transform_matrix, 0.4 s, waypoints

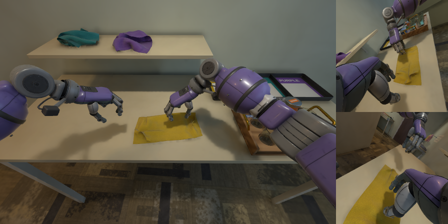R 564 -45 867, -1 0 -100, -10 99 0, 48, tips 15 16 124, 24 78 125, 6 79 126, -10 40 66. L 509 203 933, 6 -8 -100, -61 79 -10, 40, tips 15 -19 125, 24 -74 126, 6 -75 125, -10 -40 66. Base. Head 0 46. Camera 174 0 1294, 70 0 -72, 0 -100 0
right matrix: -0.995 -0.103 -0.005 0.564 -0.103 0.995 -0.001 -0.045 0.005 -0.001 -1.000 0.867; gripper: 0.048; thumb: 0.015 0.016 0.124; index: 0.024 0.078 0.125; middle: 0.006 0.079 0.126; ring: -0.010 0.040 0.066
left matrix: -0.789 -0.612 0.060 0.509 -0.614 0.785 -0.076 0.203 0.000 -0.097 -0.995 0.933; gripper: 0.040; thumb: 0.015 -0.019 0.125; index: 0.024 -0.074 0.126; middle: 0.006 -0.075 0.125; ring: -0.010 -0.040 0.066
base: 0.000 0.000 0.000
head: 0.001 0.799

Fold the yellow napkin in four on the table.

right matrix: -0.995 -0.103 -0.005 0.563 -0.103 0.995 0.000 -0.037 0.005 0.000 -1.000 0.868; gripper: 0.085; thumb: 0.015 -0.003 0.124; index: 0.024 0.097 0.125; middle: 0.006 0.097 0.126; ring: -0.010 0.041 0.066
left matrix: -0.789 -0.611 0.060 0.509 -0.614 0.785 -0.077 0.203 0.000 -0.097 -0.995 0.932; thumb: 0.015 -0.019 0.124; ring: -0.010 -0.040 0.067
